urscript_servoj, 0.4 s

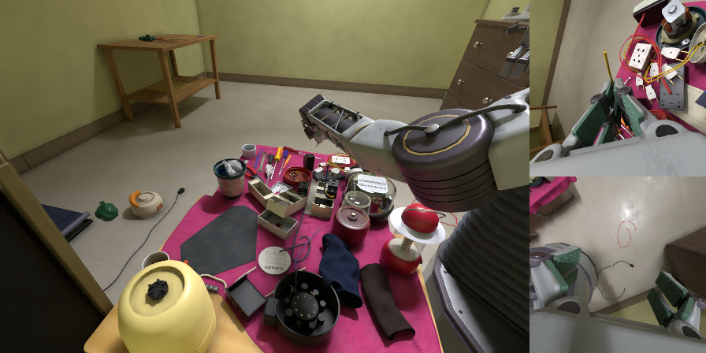R joints 63 78 -61 120 -94 95 -140, 465 -365 381, 0 0 -100, 0 -100 0, 112. L joints 40 37 -47 68 88 -45 -95, 734 210 171, 46 -59 -67, -85 -7 -52, 2. Torso joints 41. Camera 128 787 567, 71 -40 -58, -48 -88 0
servoj([1.0958, 1.3666, -1.0612, 2.0873, -1.6320, 1.6525, -2.4470]) # right
rq_move(0) # right
servoj([0.6954, 0.6475, -0.8254, 1.1926, 1.5363, -0.7775, -1.6633]) # left
rq_move(250) # left
set_torso([0.041])

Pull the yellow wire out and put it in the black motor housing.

servoj([0.7016, 0.8470, -0.8679, 1.4853, 1.3424, -0.8471, -1.2467]) # left
rq_move(255) # left
